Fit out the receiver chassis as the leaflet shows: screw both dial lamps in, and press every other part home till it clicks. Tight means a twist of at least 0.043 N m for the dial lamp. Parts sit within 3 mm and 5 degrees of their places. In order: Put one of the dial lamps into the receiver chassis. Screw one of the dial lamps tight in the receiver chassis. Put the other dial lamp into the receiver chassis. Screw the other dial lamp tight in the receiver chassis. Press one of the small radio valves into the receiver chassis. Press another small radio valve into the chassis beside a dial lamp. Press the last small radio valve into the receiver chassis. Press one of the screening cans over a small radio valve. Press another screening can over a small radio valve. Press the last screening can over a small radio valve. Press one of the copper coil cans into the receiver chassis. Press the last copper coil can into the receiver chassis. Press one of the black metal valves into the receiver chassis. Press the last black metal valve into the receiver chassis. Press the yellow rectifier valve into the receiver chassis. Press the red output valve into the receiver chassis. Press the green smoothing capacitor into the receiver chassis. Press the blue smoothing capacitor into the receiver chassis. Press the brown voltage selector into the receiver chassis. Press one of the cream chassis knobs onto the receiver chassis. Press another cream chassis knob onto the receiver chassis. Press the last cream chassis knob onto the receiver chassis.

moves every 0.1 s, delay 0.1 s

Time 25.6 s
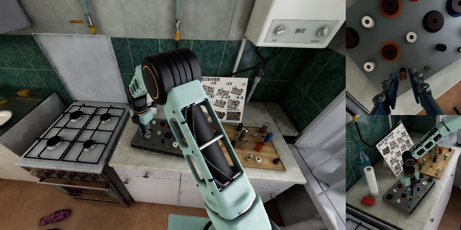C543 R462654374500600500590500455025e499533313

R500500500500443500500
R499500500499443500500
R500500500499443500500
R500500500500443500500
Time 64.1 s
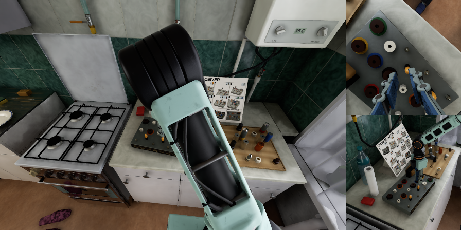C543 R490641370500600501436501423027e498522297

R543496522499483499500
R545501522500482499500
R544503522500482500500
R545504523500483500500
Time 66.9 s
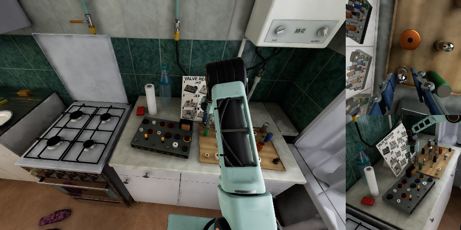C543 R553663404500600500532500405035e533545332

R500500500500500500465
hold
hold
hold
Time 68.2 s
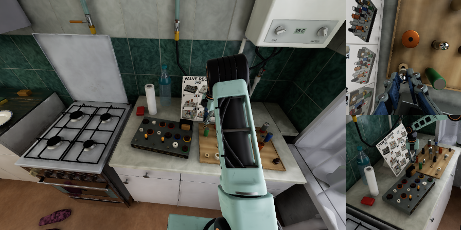C543 R552652404500600500536500407018e533539328

R468456500500485500500
R454465501499483500500
R444479500499483500500
R439490501499484500500
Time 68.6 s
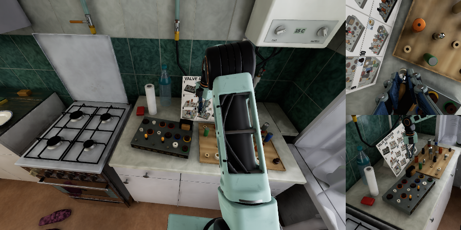C543 R537636404500600500557500418018e526532323

R436495500500484500500
R438502500500484500500
R437506501500483501500
R437510501500483501500
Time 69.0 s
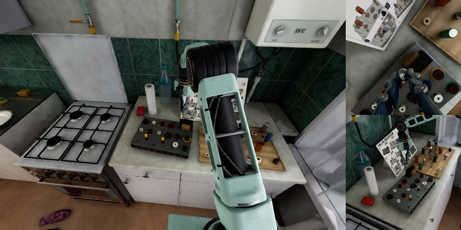C543 R509635404501600500575500434018e516535323

R437513501500483500500
R440514502500483500500
R445515502500484501500
R456517502501484501500
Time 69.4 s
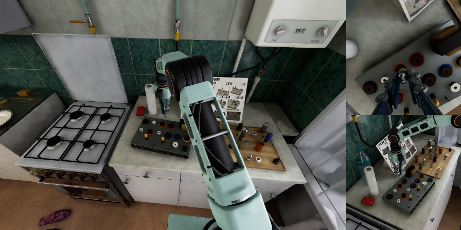C543 R482640405501600499590499456018e506545326

R469519502501484501500
R482517501500486501500
R493514501500490501500
R497507500
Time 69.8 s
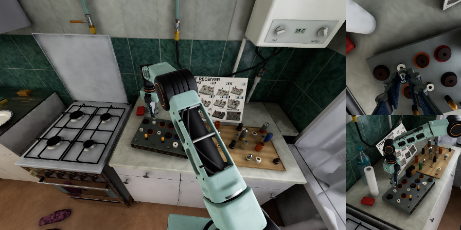C543 R471647405501600499597499474018e502551328

hold
R500500500
R501500500500499500500
hold
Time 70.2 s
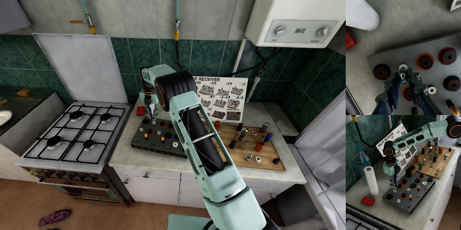C543 R470649405500600500598500479018e502551328

hold
hold
R500502500
R500503500
R500505500
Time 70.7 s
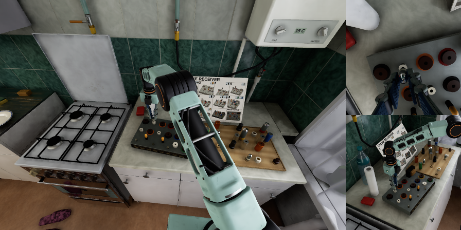C543 R470649405500600500598500479018e502551328

R500506500
R500506500
R500505500
R500506500
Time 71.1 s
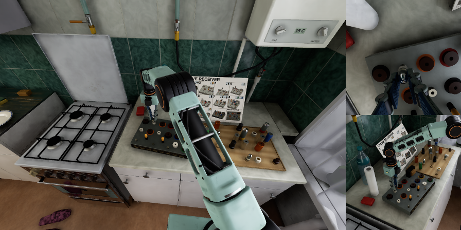C543 R470651405500600500598500479018e502552329

R500507499
R500508499
R500510500
R500511500
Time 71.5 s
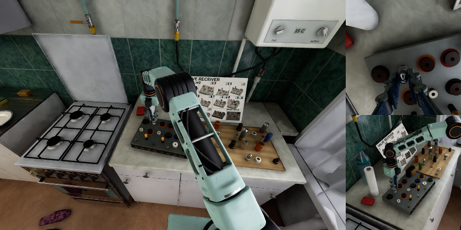C543 R470652406499600500598501479018e502553329

R500512500
R500512500
R500514500
R499502502
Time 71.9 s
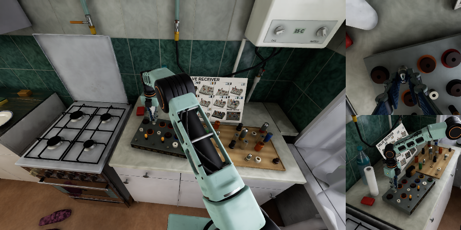C543 R470654406499600500598501479018e501554330

R500502500
R500502500
hold
hold
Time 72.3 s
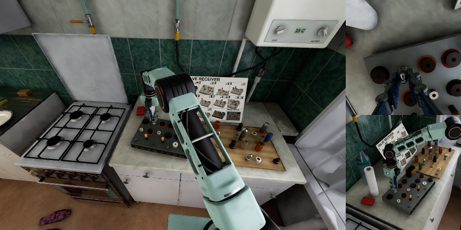C543 R470653406500600500598500479018e502554329

hold
R500502500500500500514
R500502499500500500511
hold
hold
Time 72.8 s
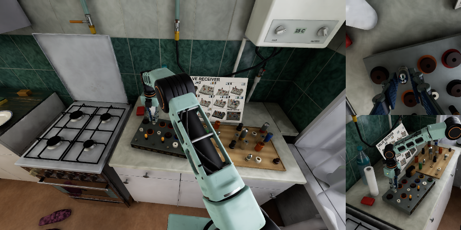C543 R470654405500600500598500479029e502553329

hold
hold
R501487501
R502473501
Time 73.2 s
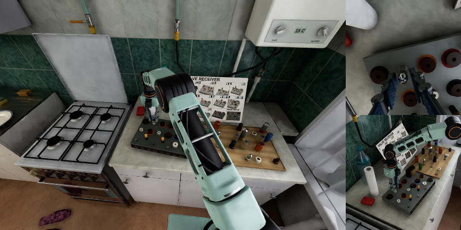C544 R470652405500600500598500479029e502553329

R506462501
R512461500500500500506
R530470496
R549483490500499499500
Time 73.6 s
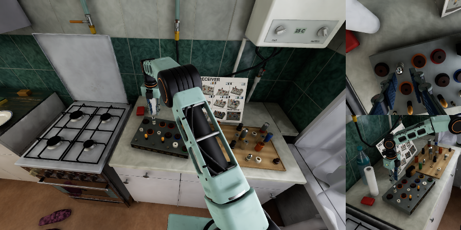C543 R474638405499600500598501480032e504547326

R557495488
R557501489499499500500
R557505489499499500500
R557506488
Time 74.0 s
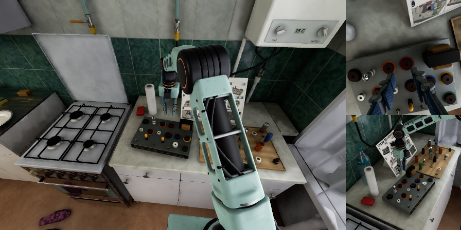C543 R499636400500600500598500481035e516534321

R558508487500499500500
R558509487
R557509488499499499500
R558509488499499499500
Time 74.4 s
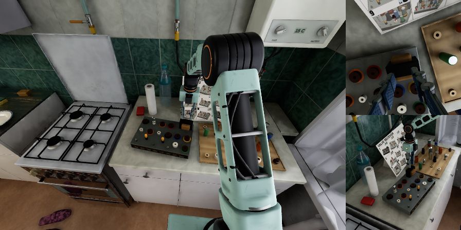C543 R524640395499600500598501482035e527527318

R558509488
R560509486500499500500
R558509487
R554510487500499499500
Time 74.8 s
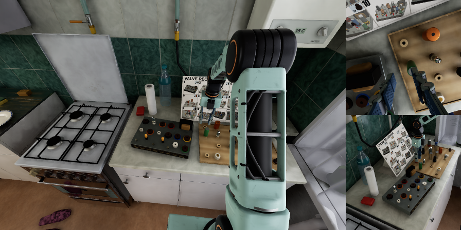C543 R553644388499600500599501484035e542525316

R545512489
R535513491
R521513495500499500500
R510511498
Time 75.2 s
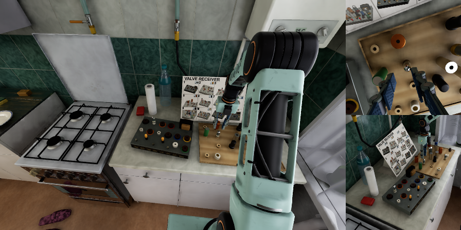C543 R569650385499600500599501485035e549527317

R503506500
R500502500500500499500
hold
R500500500
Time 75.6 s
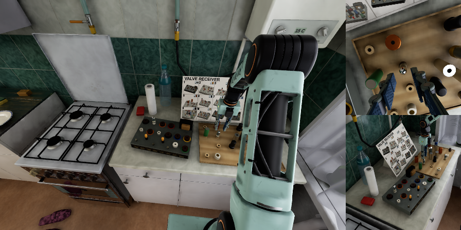C543 R570651384500600500599500486035e550528318

R500501500
R500509500
R499518500
R500522500
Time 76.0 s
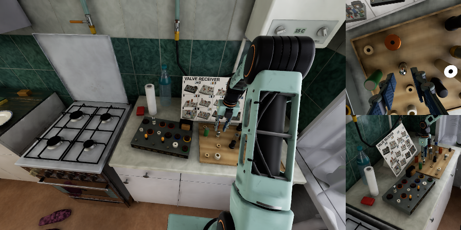C543 R570655384500600500599500486035e550529320

R500520500
R499515500
R499509500
R499504500
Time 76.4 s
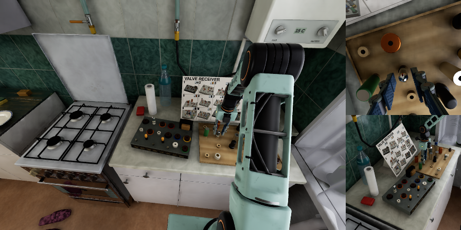C543 R569662384500600500599500486035e550532322

hold
R500500500
R500500500500500500465
hold
hold
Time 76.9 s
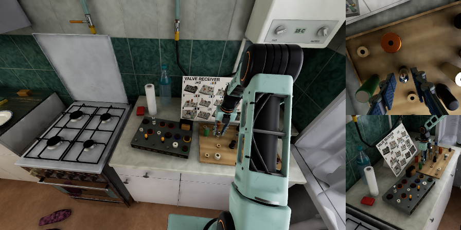C543 R569662384500600500599500486027e551533323

hold
hold
hold
hold
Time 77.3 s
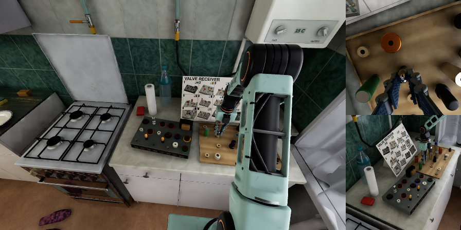C543 R569662384500600500599500486018e551533323

hold
R500491500
R500480500
R496469499
R489463500500499500500
